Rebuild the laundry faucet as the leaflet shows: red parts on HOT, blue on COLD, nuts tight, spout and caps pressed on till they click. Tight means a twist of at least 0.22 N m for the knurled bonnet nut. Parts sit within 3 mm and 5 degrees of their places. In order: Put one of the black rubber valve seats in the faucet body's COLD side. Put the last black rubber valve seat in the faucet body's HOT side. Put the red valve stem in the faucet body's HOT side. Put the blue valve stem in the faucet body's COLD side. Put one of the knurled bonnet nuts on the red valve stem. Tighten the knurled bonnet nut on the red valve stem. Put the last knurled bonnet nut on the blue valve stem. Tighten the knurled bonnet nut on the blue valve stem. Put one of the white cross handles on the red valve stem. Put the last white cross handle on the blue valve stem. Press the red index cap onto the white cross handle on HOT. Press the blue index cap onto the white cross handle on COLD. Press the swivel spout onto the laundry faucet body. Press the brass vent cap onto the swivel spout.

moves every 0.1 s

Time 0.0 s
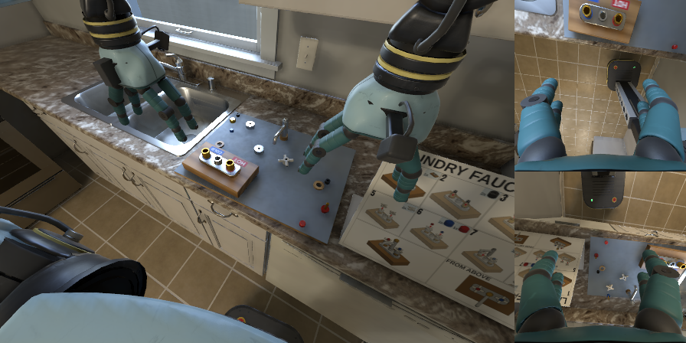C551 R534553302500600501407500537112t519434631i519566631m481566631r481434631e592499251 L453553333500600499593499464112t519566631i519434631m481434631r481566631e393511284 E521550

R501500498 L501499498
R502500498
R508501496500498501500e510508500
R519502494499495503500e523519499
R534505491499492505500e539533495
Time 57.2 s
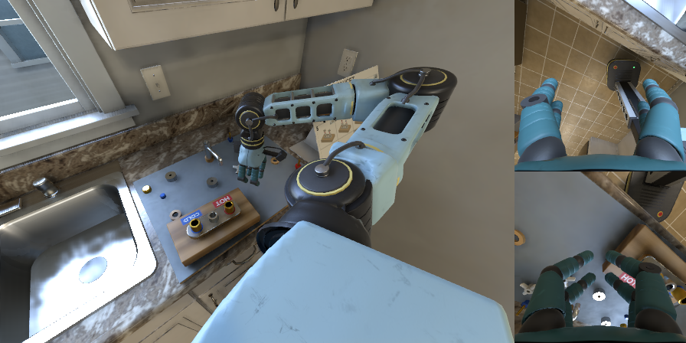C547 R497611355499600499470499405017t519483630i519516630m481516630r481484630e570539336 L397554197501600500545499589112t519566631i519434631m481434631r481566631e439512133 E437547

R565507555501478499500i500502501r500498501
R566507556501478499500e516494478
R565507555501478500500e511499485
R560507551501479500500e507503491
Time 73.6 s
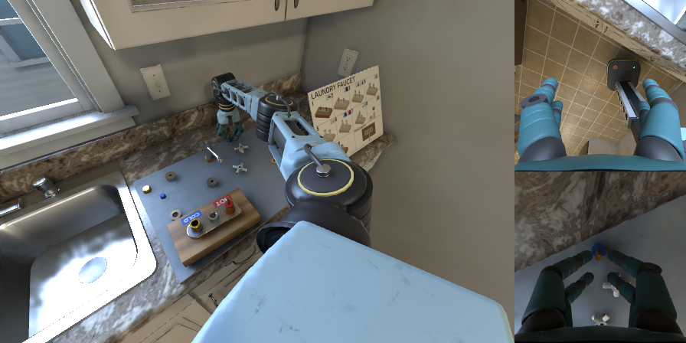C547 R472625423500600505597499525020t518482631i519518631m481518631r481482631e510560355 L397554197501600500545499589112t519566631i519434631m481434631r481566631e439512132 E437547

R501505496
R499504497
R500503498501500501500
hold
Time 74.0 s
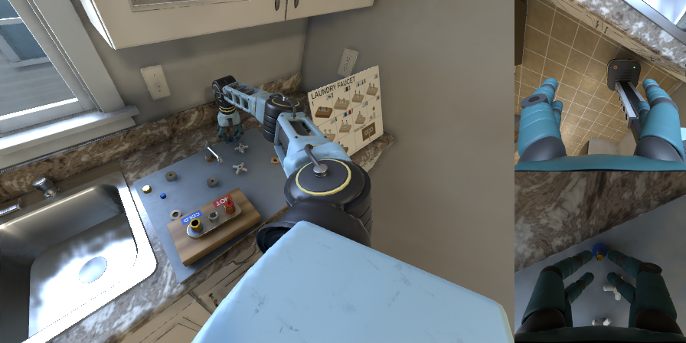C547 R472626422499600508597499525020t518482631i519518631m481518631r481482631e515561355 L397554197501600500545499589112t519566631i519434631m481434631r481566631e440512132 E437547

hold
hold
hold
hold
Rt500504500i500495500m500496500r500505500
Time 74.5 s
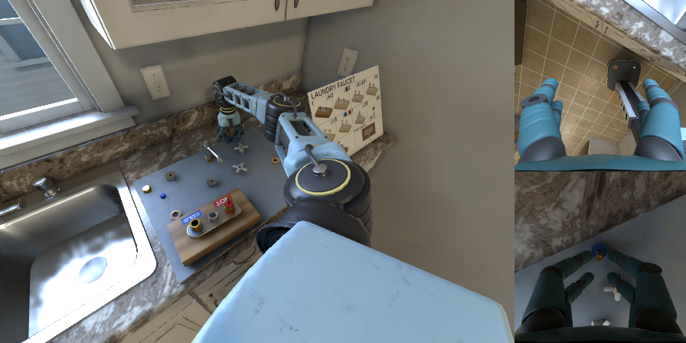C547 R472627422498600508597500525019t518482631i519518631m481518631r481482631e515561355 L397554197501600500545499589112t519566631i519434631m481434631r481566631e440512132 E437547

hold
Rt500504500i500495500m500496500r500505500
Rt500504500i500495500m500496500r500505500
Rt500504500i500495500m500496500r500505500
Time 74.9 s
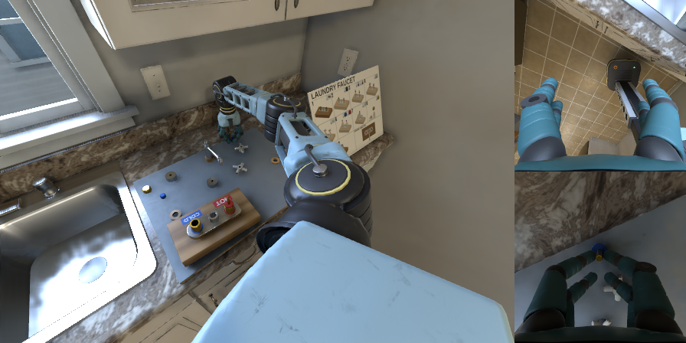C547 R472627422498600508597500525008t518488631i519512631m481513631r481489631e515561355 L397554197501600500545499589112t519566631i519434631m481434631r481566631e440512132 E437547

Rt500504500i500495500m500496500r500505500
Rt500502500i500495500m500496500r500505500
Rt500499500i500500499m500496500r500505500
Ri500500499m500496500
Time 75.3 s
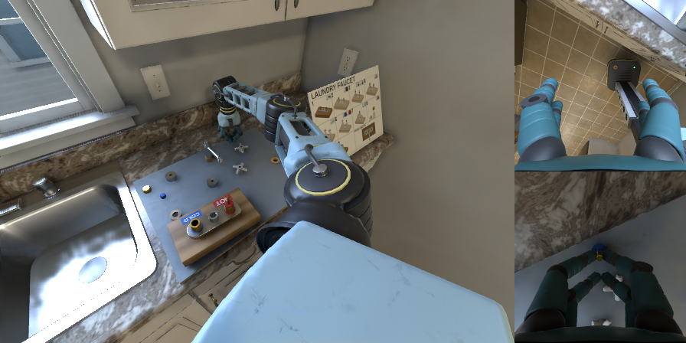C547 R472627422498600508597500525006t518488631i519510632m481509631r481494631e515561355 L397554197501600500545499589112t519566631i519434631m481434631r481566631e440512132 E437547

Rm500496500
Rt500501499i500497499m500499499r500502499
Rt500505498i500492497m500494497r500508496
Rt500508497i500487495m500489495r500513494
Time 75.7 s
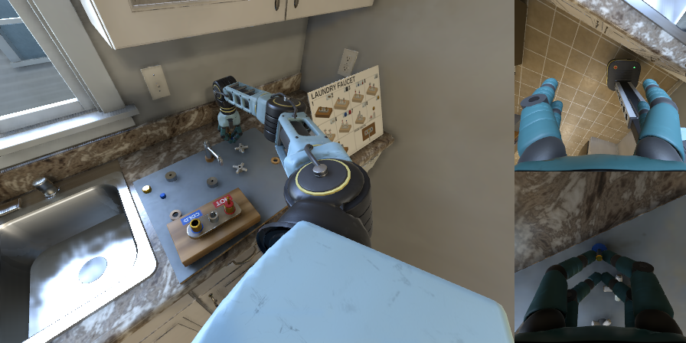C547 R472627422498600508597500525004t518489630i519509631m481508631r481495631e515561355 L397554197501600500545499589112t519566631i519434631m481434631r481566631e440512132 E437547

R501497498t500507498i500490496m500491496r500510495
R500488497m500491496
R500476494i500490496m500490496r500510495
R498465478498500500500
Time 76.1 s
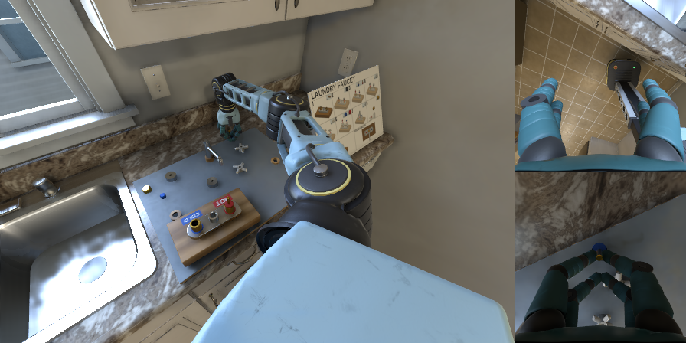C547 R472623421498600508597500525003t518490631i519509631m481507631r481496631e517560355 L397554197501600500545499589112t519566631i519434631m481434631r481566631e440512132 E437547

R497460457497500500500t500506497i500489495m500490495
R495458437496501499500t500507497i500488494m500488494r500512494
R494458423495501499500t500508496i500486493m500487493r500513493
R493459415493501498500
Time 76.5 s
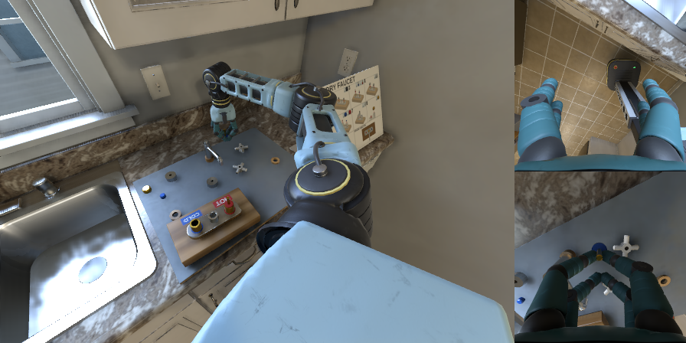C547 R469610403499600505597500524002t518490630i519508631m481507630r481496631e530555356 L397554197501600500545500589112t519566631i519434631m481434631r481566631e439512132 E437547

R492460411493501498500
R492467409t500508497
R493476408497501499500
R493486406499501500500
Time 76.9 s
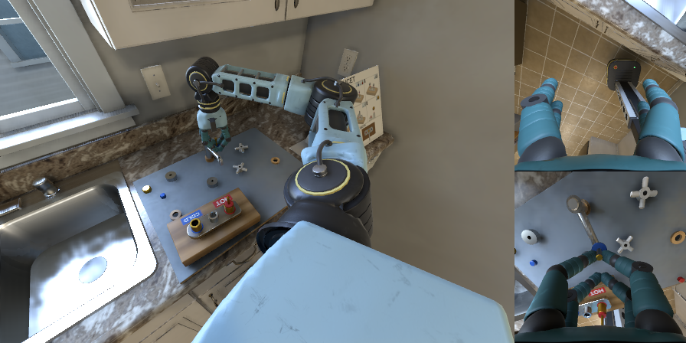C547 R467600375500600502597500523002t518490630i519508630m481507630r481496631e539551355 L397554197501600500545500589112t519566631i519434631m481434631r481566631e440512133 E437547

R493493404500501500500
R493497403501501500500
R492499403501501500500
R492501404501502501500
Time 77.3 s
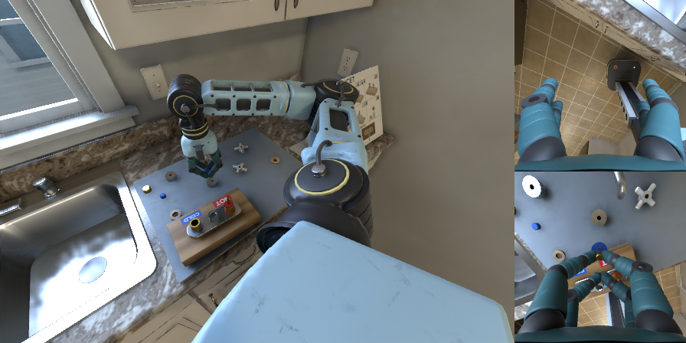C547 R464599346499600505597499522002t518490630i519508630m481507630r481496631e540551355 L397554197501600500545500589112t519566631i519434631m481434631r481566631e439512133 E437547

R493503405501502501500e462511506
R494505411502501501500e454514506
R494506419502501501500e446517503
R495512438
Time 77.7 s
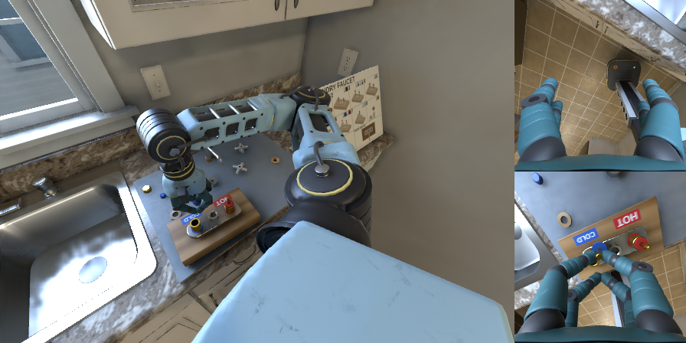C547 R462601319499600508598500521001t518490630i519508630m481507630r481496631e527555357 L397554197501600500545500589112t519566631i519434631m481434631r481566631e439512133 E437547

R496517459
R498516478
R500510490t500507498i500488495m500489495r500512494
Rt500504499i500493497m500493497r500508496
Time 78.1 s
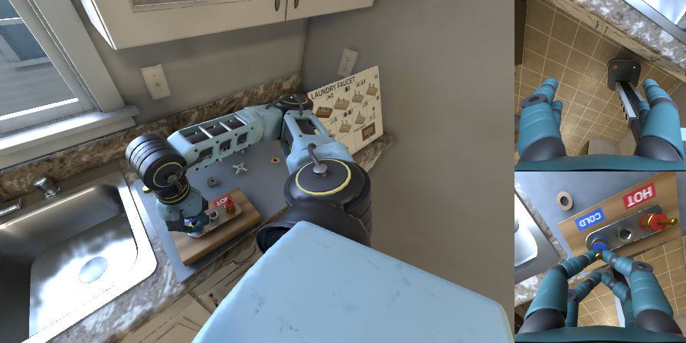C547 R461605312498600508598500520002t518490630i519508630m481507630r481496631e519559356 L397554197501600500545499589112t519566631i519434631m481434631r481566631e440512133 E437547

Rt500502499i500495498m500495498r500505497
hold
Rt500503499
hold
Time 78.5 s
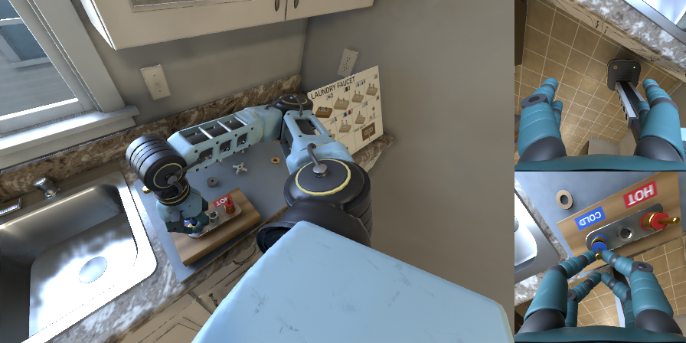C547 R461605311498600508598500520003t518489631i519508631m481508630r481495630e519560356 L397554197501600500545499589112t519566631i519434631m481434631r481566631e440512133 E437547

hold
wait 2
R501500500
R501501501
hold
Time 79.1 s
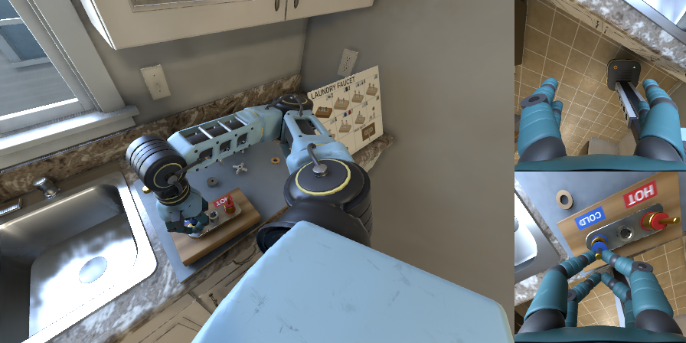C547 R461606311498600508598500520003t518489631i519508631m481508630r481495630e519560356 L397554197501600500545499589112t519566631i519434631m481434631r481566631e440512133 E437547

hold
hold
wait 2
R501501499
R501503499
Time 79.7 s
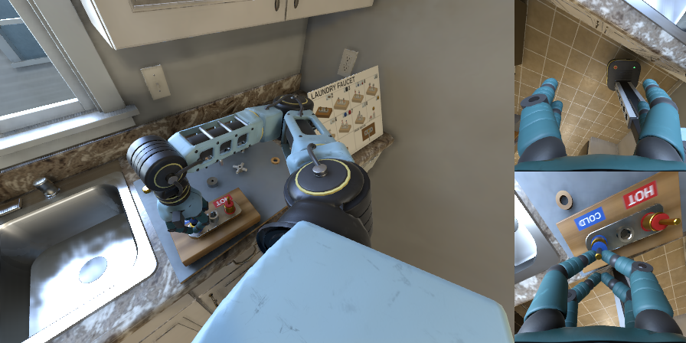C547 R461606312498600508598500520003t518489631i519508631m481508630r481495630e519560356 L397554197501600500545499589112t519566631i519434631m481434631r481566631e440512133 E437547

R501505499
R501506500
R500506500
R501506500
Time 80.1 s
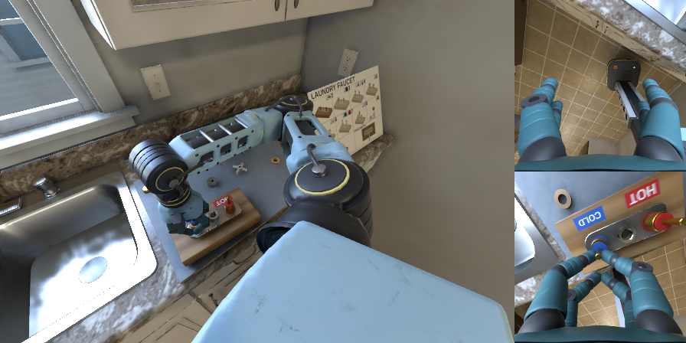C547 R461608312498600508598500520003t518489631i519508631m481508630r481495630e520560356 L397554197501600500545499589112t519566631i519434631m481434631r481566631e440512133 E437547

R501506500
R501506500
R501506499
hold
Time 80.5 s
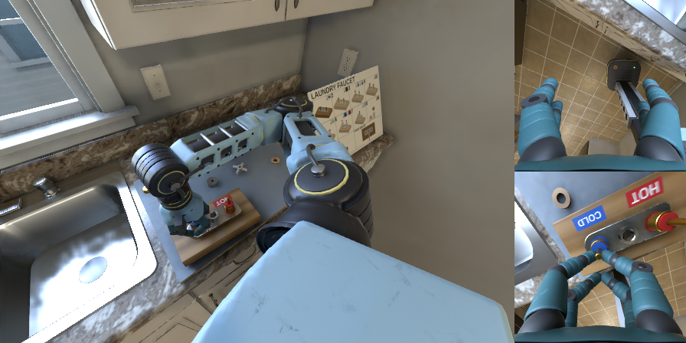C547 R461610312498600508598500520003t518489631i519508631m481508630r481495630e520561356 L397554197501600500545499589112t519566631i519434631m481434631r481566631e440512133 E437547

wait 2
R501500500t500503499i500496498m500496498r500505498
Rt500501499i500498499m500498499r500502499
Rt500499500i500501500m500501500r500499500
Rt500497500i500503500m500503500r500497500
Rt500495500i500505500m500505500r500495500
Rt500492500i500508500m500508500r500489500
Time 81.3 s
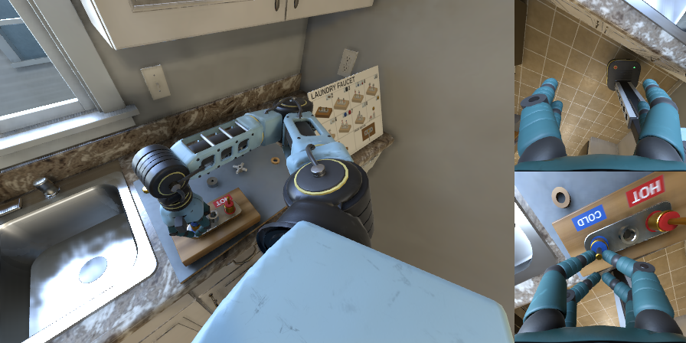C547 R461610312498600508598500520008t518486631i519511631m481510631r481492631e520561356 L397554197501600500545499589112t519566631i519434631m481434631r481566631e440512133 E437547

Rt500496500
Rm500505500
R501499500
R501489500r500498500
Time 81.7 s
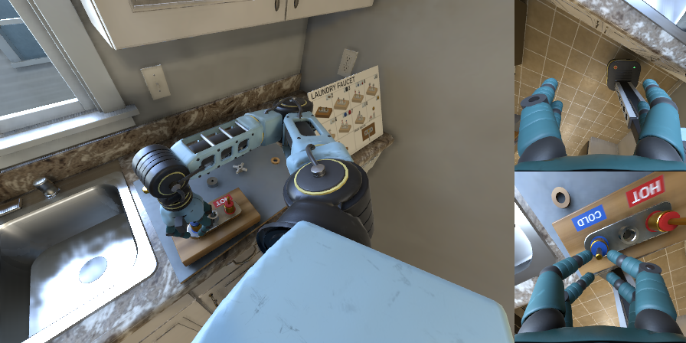C547 R461610312498600508598500520019t518482631i519517631m481517631r481483631e520561356 L397554197501600500545499589112t519566631i519434631m481434631r481566631e440512133 E437547

R500478500500499500500t500495500i500506500m500506500r500494500
R500466505499495499500t500493500i500508500m500508500r500492500
R500460512499488499500
R501467528497473498500
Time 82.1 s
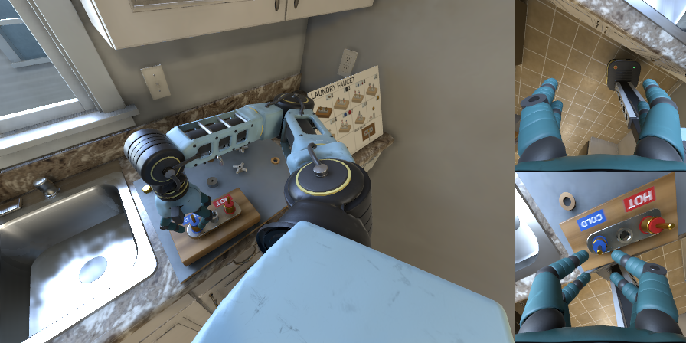C547 R460602313498600507597500525031t518476631i519524631m481524631r481476631e520558356 L397554197501600500545499589112t519566631i519434631m481434631r481566631e440512133 E437547

R501480544495457497500
R502494557494445496500
R502502564495438497500
R501509566497436498500
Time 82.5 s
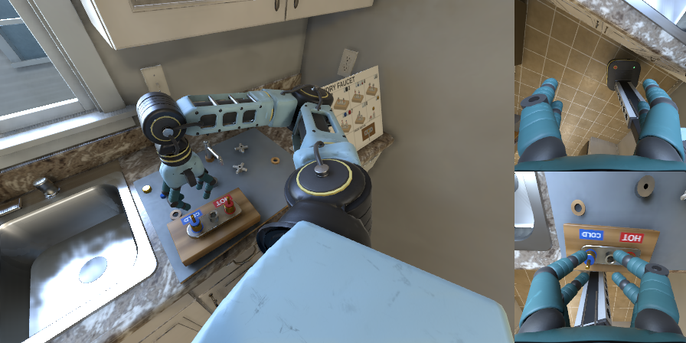C547 R460597328500600501572499569034t518475631i519525631m481525631r481475631e529554357 L397554197501600500545499589112t519566631i519434631m481434631r481566631e439512133 E437547

R501513565499434499500
R501516566500434500500
R502518566501434500500
R502521564501435501500
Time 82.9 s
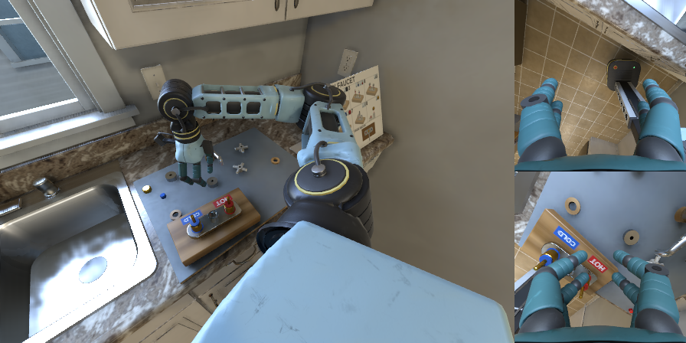C547 R460602350501600499509501600034t518475631i519525631m481525631r481475631e535554356 L397554197501600500545499589112t519566631i519434631m481434631r481566631e440512133 E437547

R502524559501438501500
R500529545501452501500
R500534531502470501500
R500539516502485500500
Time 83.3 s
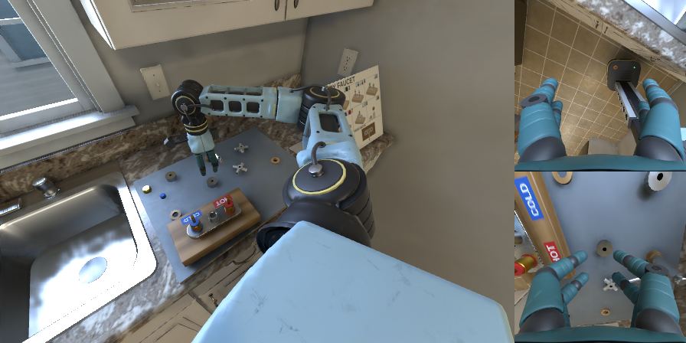C547 R459610366501600499455501589034t518475631i519525631m481525631r481475631e535555355 L397554197501600500545499589112t519566631i519434631m481434631r481566631e439512132 E437547

R500541507
R500539501
R500535499
R501525498
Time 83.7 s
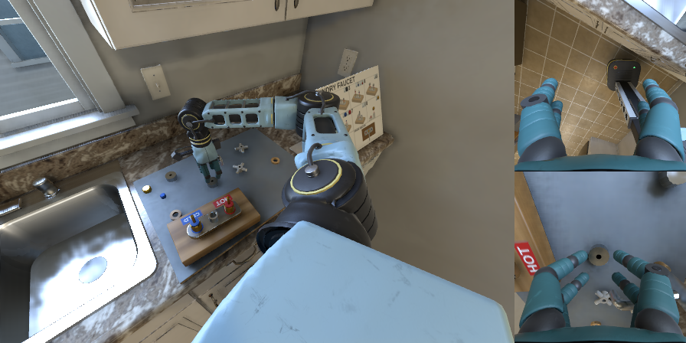C547 R459623368501600500450500587034t518475631i519525631m481525631r481475631e534558355 L397554197501600500545499589112t519566631i519434631m481434631r481566631e440512132 E437547

hold
R501505498500500501500
R501501499
hold
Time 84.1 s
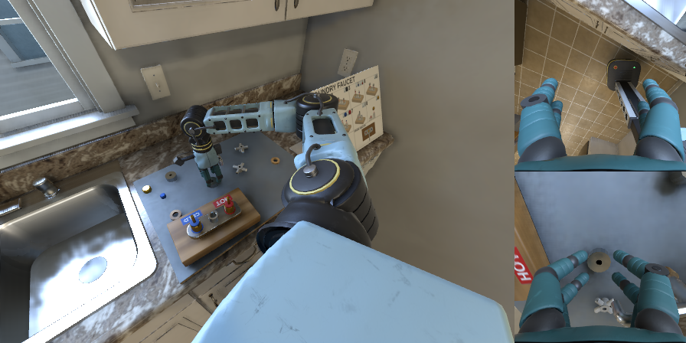C547 R459626368501600500450500587034t518475631i519525631m481525631r481475631e534559355 L397554197501600500545499589112t519566631i519434631m481434631r481566631e440512132 E437547

hold
hold
R502505499
R502510498
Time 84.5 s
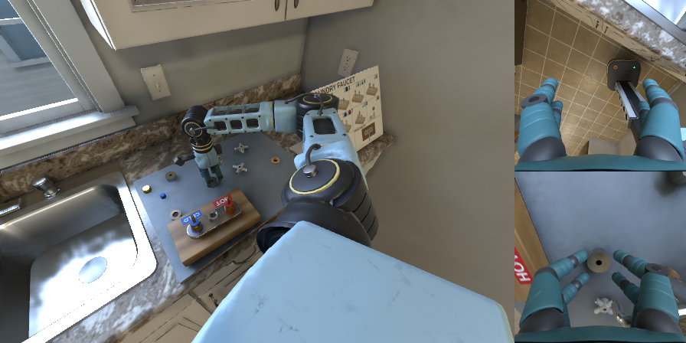C547 R460627368501600500450500587034t518475631i519525631m481525631r481475631e534559355 L397554197501600500545499589112t519566631i519434631m481434631r481566631e440512132 E437547

R503513498
R502513498
R502510499
hold
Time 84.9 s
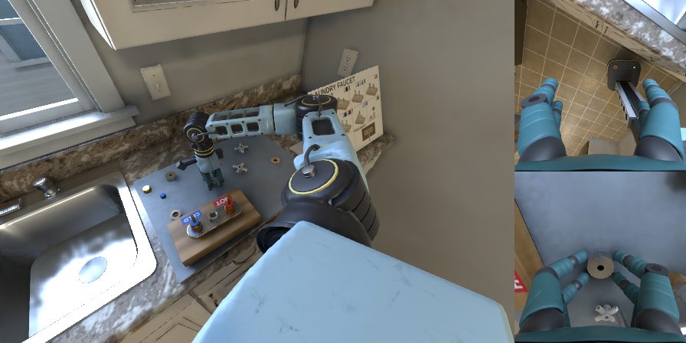C547 R460631368501600500450500587034t518475631i519525631m481525631r481475631e534559355 L397554197501600500545499589112t519566631i519434631m481434631r481566631e439512132 E437547

hold
Rt500505500i500495500m500495500r500505500
Rt500511500i500489500m500489500r500511500
Rt500511500i500489500m500489500r500511500
